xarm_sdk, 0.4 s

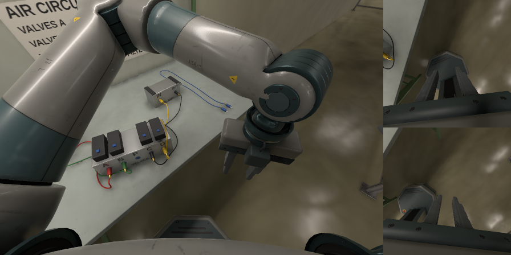R 344 -477 1058, 0 0 -100, -24 -97 0, 29. L 281 -119 956, -1 0 -100, -24 -97 0, 48. Base. Camera 130 -2 1320, 63 1 -77, 2 -100 0
right.set_servo_cartesian([344.3, -476.9, 1057.7, 179.8, 0.0, -13.8])
right.set_gripper_position(195)
left.set_servo_cartesian([281.2, -119.3, 956.2, 180.0, 0.4, -14.1])
left.set_gripper_position(321)
base.move(0.0, 0.0, 0.0)

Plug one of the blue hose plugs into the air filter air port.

right.set_servo_cartesian([343.5, -477.9, 1057.4, 179.8, 0.0, -13.8])
left.set_servo_cartesian([289.8, -120.9, 954.9, 180.0, 0.5, -9.0])
